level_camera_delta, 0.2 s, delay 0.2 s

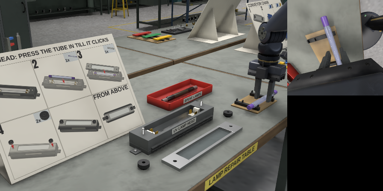R 412 431 1062, 0 100 0, 71 0 -70, 32. Base. Camera 1316, 0 37 93, 100 0 0

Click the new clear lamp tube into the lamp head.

R500507500 B500500500
